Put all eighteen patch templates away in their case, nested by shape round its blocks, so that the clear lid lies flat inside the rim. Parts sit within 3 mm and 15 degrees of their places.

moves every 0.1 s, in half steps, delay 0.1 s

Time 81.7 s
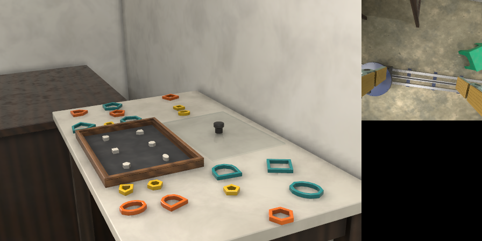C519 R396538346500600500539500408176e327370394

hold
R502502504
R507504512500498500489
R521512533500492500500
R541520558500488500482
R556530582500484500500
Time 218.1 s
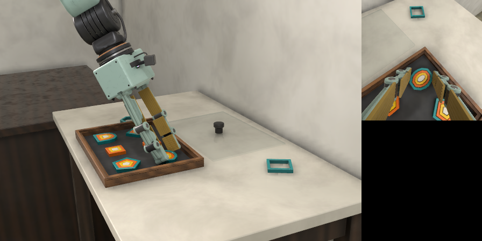C519 R485605504544588482462500408060e386433498

hold
hold
hold
R500500500500500500514
R500500500500500500507
hold
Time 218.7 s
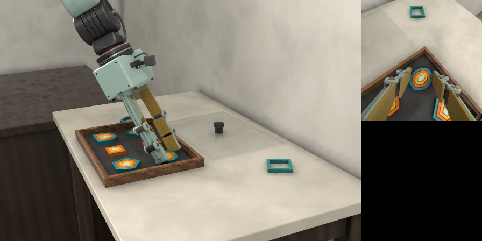C519 R486605504544588482462500408062e386433498

hold
hold
hold
R500494500
R500480500
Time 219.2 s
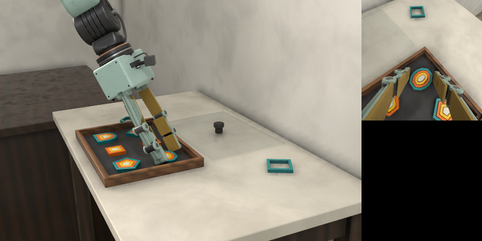C519 R486605504544588482462500408068e386433498

R503464499
R511452498502498501500
R534456492501496503504
R568468485501492503500
R596484482501490503500
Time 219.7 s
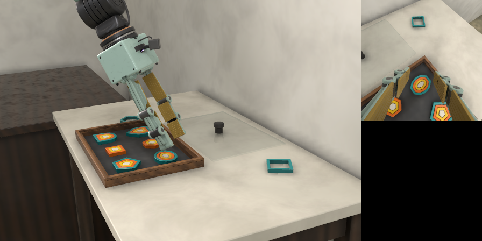C519 R491595503543588483464500407068e384427495

R611494477502488501500
R619500476503486499497
R629502472501486498500
R631504472501486496500
R623510473501486496500
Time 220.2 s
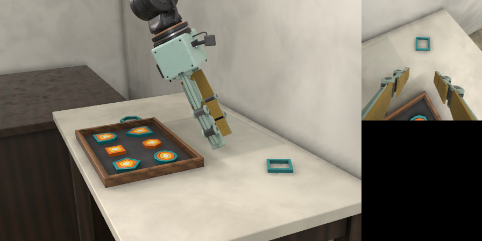C519 R522594497541591488475499403069e394443486

R613516474502486494500
R599518477503488492500
R587520481501490491500
R571518482501492491500
R548518489
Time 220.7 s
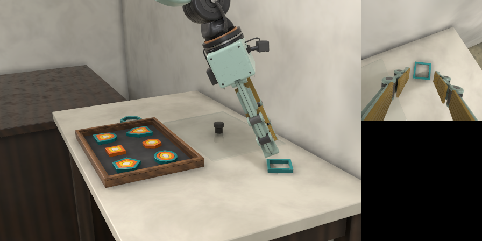C519 R547597491540591494485500401069e404475478

R527514492500498493500
R514506497
hold
hold
hold
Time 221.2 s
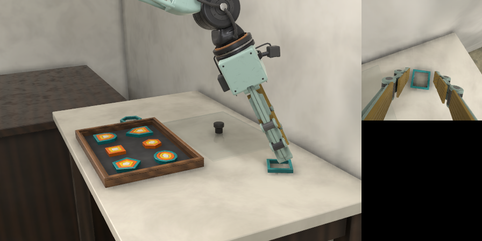C519 R552599490543590494487500401069e406487476

R500508500
R498518499
R498526499
R500526500
R500522500
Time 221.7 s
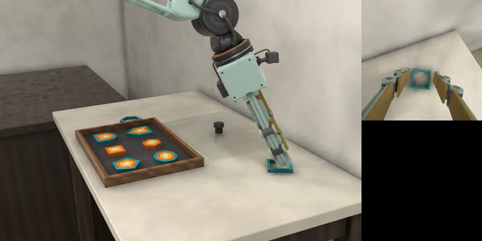C519 R552603490543590494487500401069e406488476

R500518500
R500508500
hold
R500502500
R500500500
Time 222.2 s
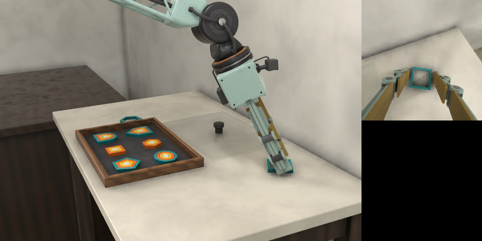C519 R552607490543590494487500401069e406491476

R500500500500500500477
hold
hold
hold
hold
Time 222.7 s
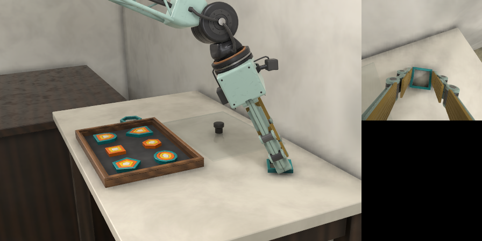C519 R552607490543590494487500401056e406491476

hold
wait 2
R500486500
R500468500
R492448502500502500500
R480444506499506502500
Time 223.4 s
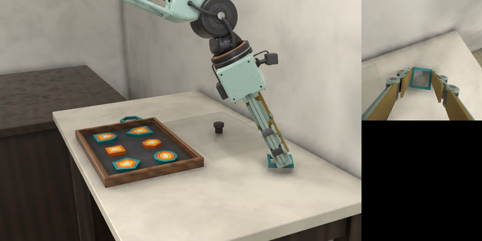C519 R552602490544590494487500401056e406487476

R452456511499514502500
R427472519501522503500
R406486527499528504500
R389492530498534506500
R381500532496538507500
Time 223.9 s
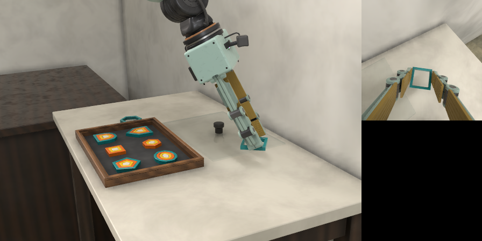C519 R535593495544589488470502405056e400459482

R376500531496540507500
R375502533497540508500
R371500532497540508500
R369502531497542508500
R370500534497544508500
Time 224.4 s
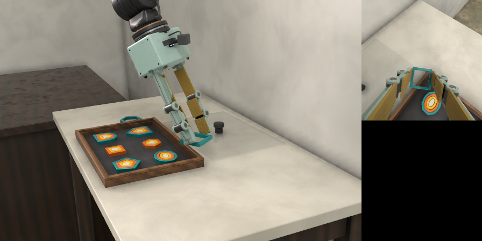C519 R501593504538589475439503421056e389438496

R370502534497544508500
R368504533497542508500
R373508533497540505500
R381514532498538506500
R401522526498534506500
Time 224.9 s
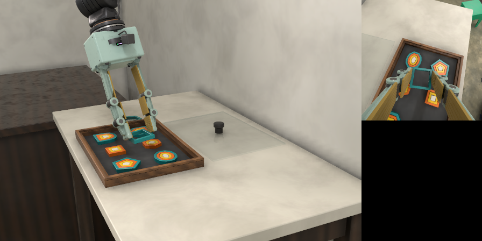C519 R466594514526589464415503448056e378428511

R434526516498524506500
R463526509498514506500
R486522503
R497514501
hold
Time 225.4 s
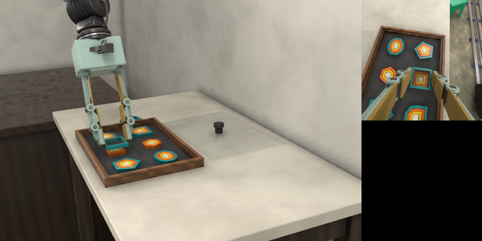C519 R453600517517590459408500461056e375430518

hold
hold
R501502503
R501506503
R500510500
R500512500
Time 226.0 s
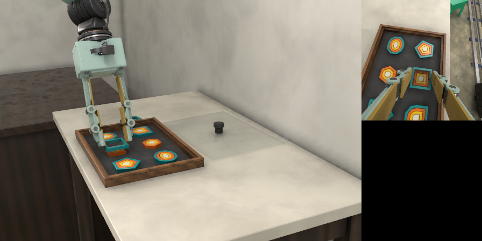C519 R453601518517590459408500461056e376431518

R500512500
R500512500
R500510500
R500510500
R500508500
